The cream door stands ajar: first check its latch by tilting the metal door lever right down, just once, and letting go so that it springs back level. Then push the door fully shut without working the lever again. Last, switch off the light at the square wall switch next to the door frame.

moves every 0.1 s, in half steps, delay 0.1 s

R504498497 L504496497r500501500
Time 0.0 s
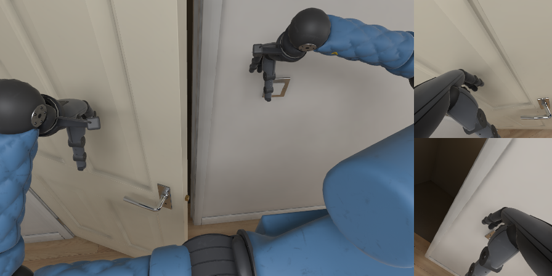C549 R536601388500600500487500599096t517487622i529606624m506607625r482607621e617571360 L437606337500600500513500401096t517513622i529394623m506393625r482393621e423617266

L503502495504502500500t500497501i500502501m500501500
L501512489509502500500t500492502i500504501m500502500r500502500
L502520485512504500500t500498500i500501500m500501500r500502500
L501526482514506499500t500499500i500501500m500503500r500503500
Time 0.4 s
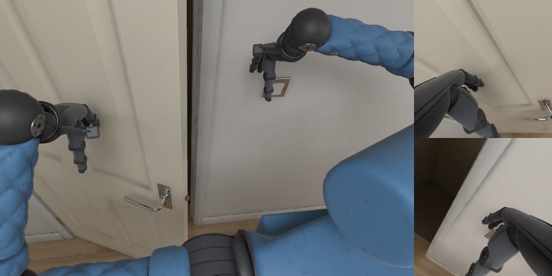C549 R537601388500600500487501599096t517487622i529606624m506607625r482607621e617571360 L437609336500600504512504401096t517508623i529397624m506394625r482395621e423621266

L503530483517506498500
L504536484519506499500t500500501i500501501m500503500r500502500e525576480
L505542482521506500500i500502501m500502500e532578467
L505548480522508498500t500498501m500501500e542582462
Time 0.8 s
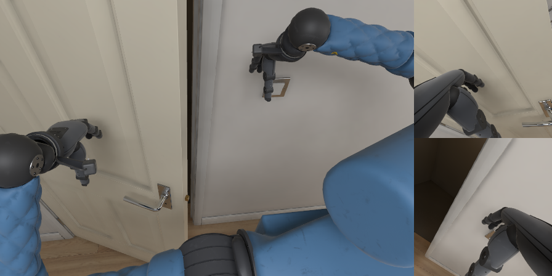C549 R536601388500600499487501599096t517487622i529606624m506607625r482607621e617571360 L437617333502598518507518402096t517509623i529397624m506397625r482397621e427637263

L506552481523508497500t500496501i500502501r500502500
L508556482522508498500t500491502i500505501m500502500r500503500
L510562483523508499500t500499500i500501500m500501500
L510564483526508498500t500489502i500506501m500505500r500503500
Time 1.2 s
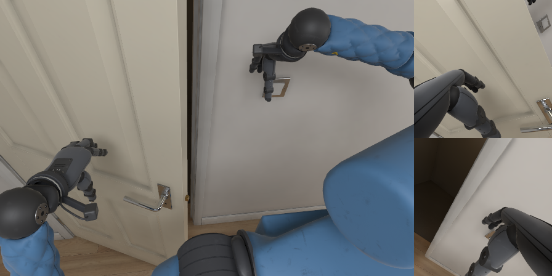C549 R537601388500600500487501599096t517487622i529606624m506607625r482607621e617571360 L438629329505594535502535406087t517504624i528403626m506398624r483400621e439657257

L511566484526508498500t500504499i500496498m500503500
L512568486524510498500t500498500i500497499r500503500
L514570487524510498500t500489501i500501500m500504500
L515572490526510498500t500501499i500496498m500502500
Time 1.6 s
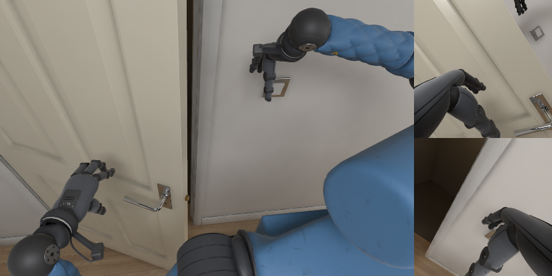C549 R537601388500600500487501599096t517487622i529606624m506607625r482607621e617571360 L440645327510585552497553415081t517502625i528406627m506402624r483403621e461678255

L514572492526508498500t500502498i501495497m500502500r500501500
L516570493524508498500t500506498i501493497m500501500r500502500
L515566494523508499500t500501499m500502500r500502500
L513564498523510499500i500501499m500502500r500502500
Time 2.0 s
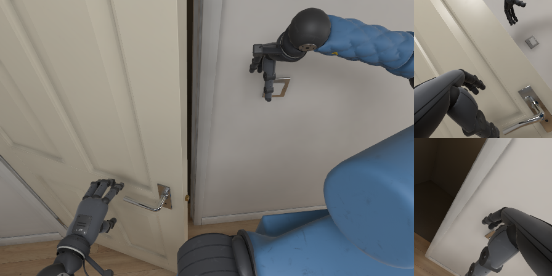C549 R537601388500600500487501599096t517487622i529606624m506607625r482607621e617571360 L443661326515572568493569428080t517501624i528404625m506404624r483405621e484688257

L511560501523510499500t500495500i500502500r500502500
L510556503522508498500t500487501i500507501m500504500r500503500
L510550503520506497500t500498500i500503500m500503500
L510544503519506499500t500496500i500503500r500503500
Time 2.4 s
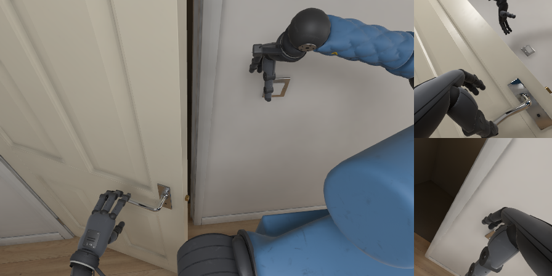C549 R537601388500600500487501599096t517487622i529606624m506607625r482607621e617571360 L445673327520560577490580440073t517496624i528406625m506407624r483407621e497691260

L509538505519506499500t500491499i500506500m500504500e511502509
L508534507516506500500t500501500i500499500m500501500r500503500e503500499
L507528508514506499500t500495500i500504500m500504500
L505522507514504499500t500507500i500500499m500501500
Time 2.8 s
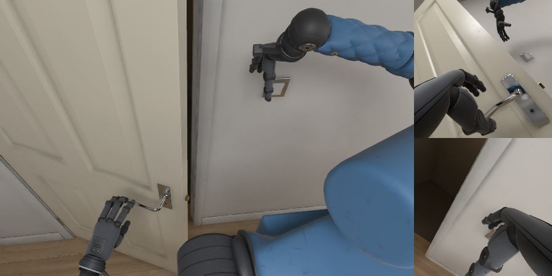C549 R537601388500600500487501599096t517487622i529606624m506607625r482607621e617571360 L447683329525547585488588454063t517490624i527411625m506411624r484410621e500691262

L504514505509504500500
Li500499500m500499500
L503498499500500500500
hold
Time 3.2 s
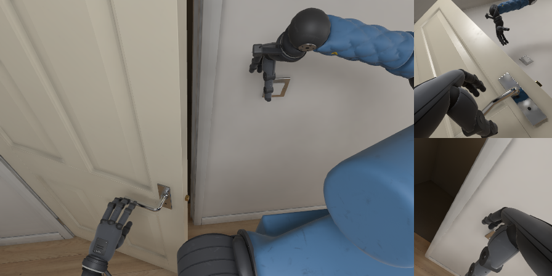C549 R537601388500600500487501599096t517487622i529606624m506607625r482607621e617571360 L447685330527542587487591460067t517495624i527412624m506412624r484411621e500691264

hold
L501496498
hold
L502494497
hold
L502496497
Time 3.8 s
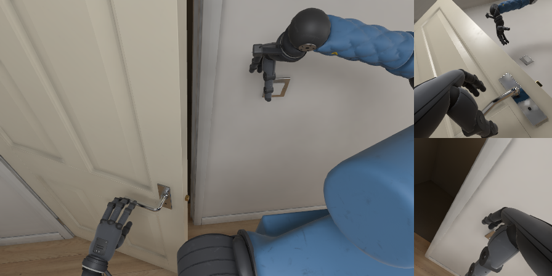C549 R537601388500600500487501599096t517487622i529606624m506607625r482607621e617571360 L447685330527542587488591460068t517495624i527411625m506411624r484411621e500691264

hold
hold
L505498507t500499500i500502500m500502500r500502500e498498492
L509498517t500494500i500503500r500504500e498498487
L511500522t500499500i500501500r500502500e498498487
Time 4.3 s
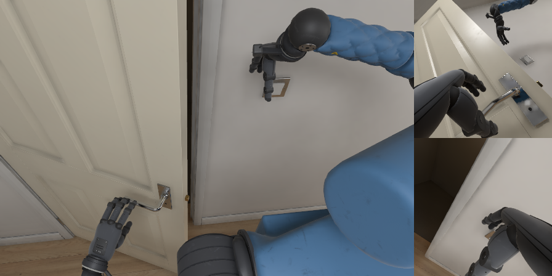C549 R537601388500600500487501599096t517487622i529606624m506607625r482607621e617571360 L447685331527542587488591460067t517495624i527411625m506411624r484411621e500691263

L511500529t500496500i500502500m500502500r500505500e497498489
L511500529t501482499i499511500m500506500
L510500526t500497500i500504500m500505500r500505500
L510500524t500497500i500504500m500505500r500504500
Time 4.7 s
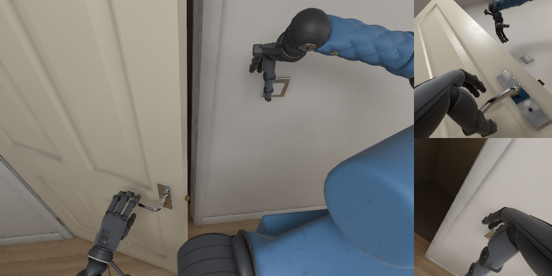C549 R537601388500600500487500599096t517487622i529606624m506607625r482607621e617571360 L449686336527542587488591460062t517492624i527414625m506414624r484415621e499691262

L509500517t499500500i500504500m500505500r500505500
L507498508t500497500m500505500r500505500
L504496505t500500499i500502500m500502500
Lt501489498i500507499m500504499
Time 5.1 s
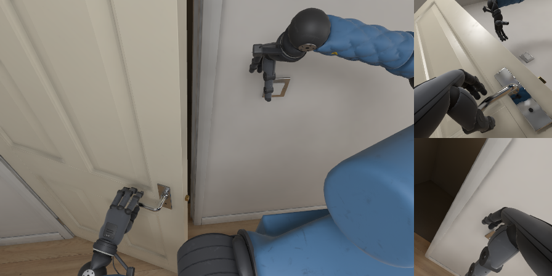C549 R537602388500600500487501599096t517487622i529606624m506607625r482607621e617571360 L450686341527542587488591460045t517484624i526423625m506421625r485422621e500691264

Lt500499500i500501500m500502500
Lt500493500i500505500m500502500r501506500
Lt500502501i500501500m500501501r500502500
Lt500497500i499505500m500505500r500505500
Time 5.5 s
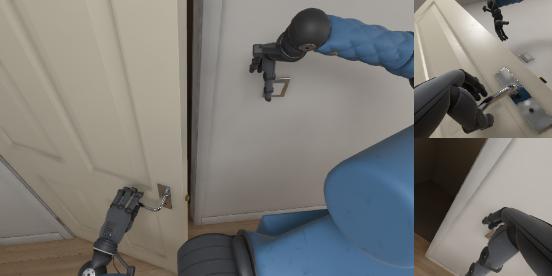C549 R537601388500600500487501599096t517487622i529606624m506607625r482607621e617571360 L450686342527542587488591460038t517479623i526426625m506424624r485425621e500691264

Lt500497500i499505500r500505500
Lm500505500
Lt500497500i499505500m500505500r500505500
Lt500497500i499506500m500505500r500505500
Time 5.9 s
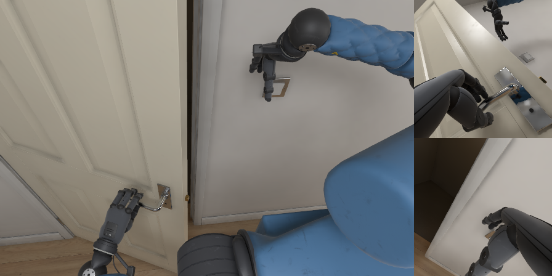C549 R537601388500600500487500599096t517487622i529606624m506607625r482607621e617571360 L450686342527542587488591460030t517476623i526431625m506428624r485430621e500691264

Lt500497500m500505500r500505500
Lt500496500i499506500m500505500r500505500
Li499506500m500505500r500505500
Lt500496500i499506500m500505500r500505500
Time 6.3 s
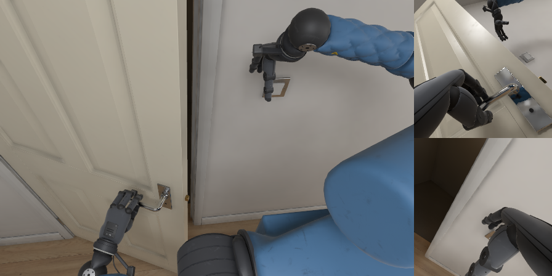C549 R537601388500600500487501599096t517487622i529606624m506607625r482607621e617571360 L450686342527542587488591460020t517473623i525438625m506435625r486437621e500691264

Lt500496500i499506500m500505500r500505500
Lt500496500i499506500m500505500r500505500
Lt500501500i499506500m500505500r500505500
Li500502499m500505500r500505500
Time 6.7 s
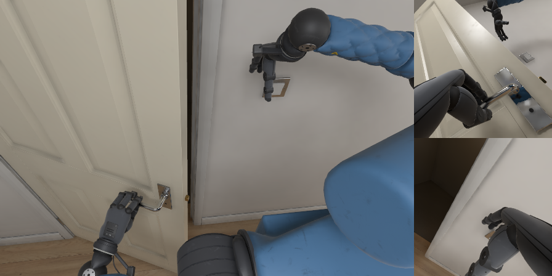C549 R537601388500600500487501599096t517487622i529606624m506607625r482607621e617571360 L450686342527542587488591460011t517470624i524444625m506441625r486443621e500691264

Li500502499m500505500r500501500
Lt500493499i499507498m500501500r500501499
L502500497t502476492i499516494m500504497r500503499
Lt504461483i498523489m500508495r500505498
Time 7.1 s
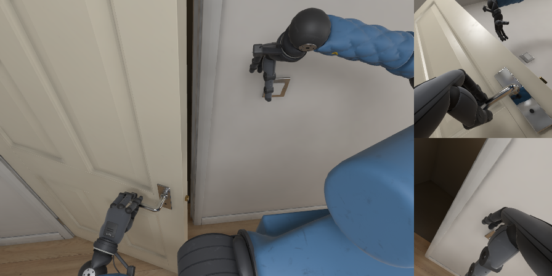C549 R537601388500600500487500599096t517487622i529606624m506607625r482607621e617571360 L451686342527542587488591460009t517472624i524447626m506446625r487446621e500691264

Lt506457478i498527486m500510494
L501498498500500500500t506459479r500506497
L501502498498500495500
L501506498495500488500
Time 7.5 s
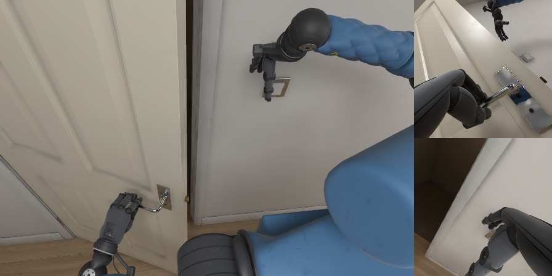C549 R537601388500600500487501599096t517487622i529606624m506607625r482607621e617571360 L450686342527542587488591460003t517468623i524449625m506447623r487446621e500691264

L503508499494500483500e495498481
L503512499494500478500e492496473
L504514497495500476500
L504514497493500476500
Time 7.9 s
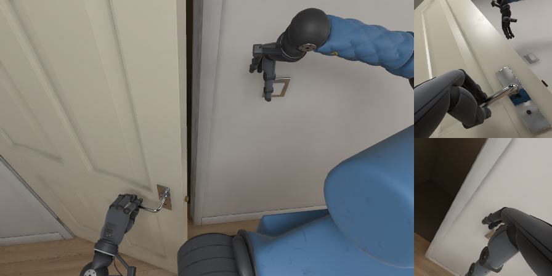C549 R537602388500600500487501599096t517487622i529606624m506607625r482607621e617571360 L451688342531542585497590456003t516467623i524449625m506447623r487446621e499691261

L505514498491500475500
L506514497491500475500
L506514497493500476500
L506512497494500478500
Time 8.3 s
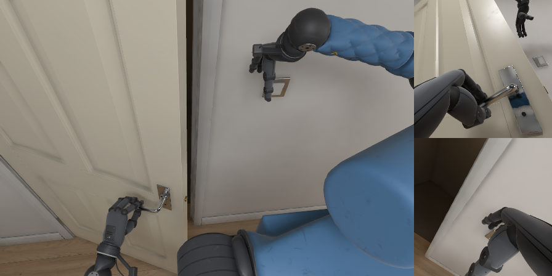C549 R536601388500600500487501599096t517487622i529606624m506607625r482607621e617571360 L451692341540540582517585450003t516467623i524449625m506447623r487446621e500691259

L506508497495500484500e501498487
L506506497496500486500
L506504497497500489500e496496482
L506502497497500494500
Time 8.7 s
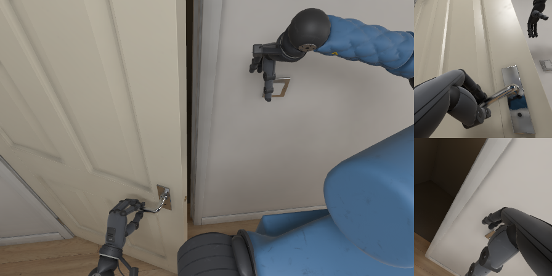C549 R537602388500600500487501599096t517487622i529606624m506607625r482607621e617571360 L452694341546537581528580447003t516467623i524449625m506447623r487446621e501690257

L506500497499500497500
hold
hold
L506500497498500495500
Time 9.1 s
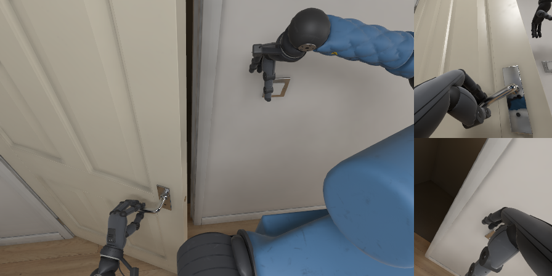C549 R536601388500600500487501599096t517487622i529606624m506607625r482607621e617571360 L452695341547536580531578446003t516467623i524449625m506447623r487446621e500690255

L506504497497500489500
L509506496497500489500
L509504496497500489500
L509504496497500489500
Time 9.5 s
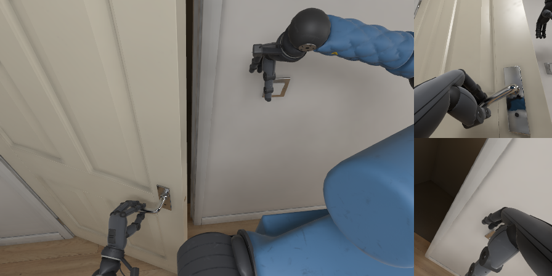C549 R537601388500600500487501599096t517487622i529606624m506607625r482607621e617571360 L453696341549535580536575445003t516467623i524449625m506447623r487446621e501690255

L509502496498500492500t508461480m500509496r501508496
L508500498
L508498498498502499500
hold
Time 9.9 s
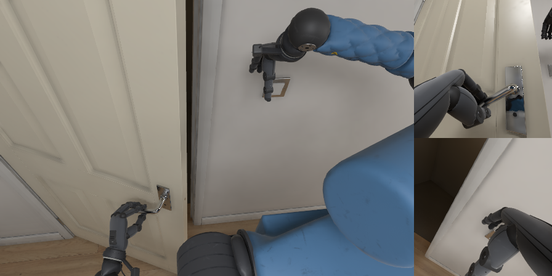C549 R536601388500600500487501599096t517487622i529606624m506607625r482607621e617571360 L453697341551533579541572443002t517467623i524449625m506448624r487446620e502690255

hold
L508500498500500496500
L509502496499500490500
L511502497497500489500e501496487
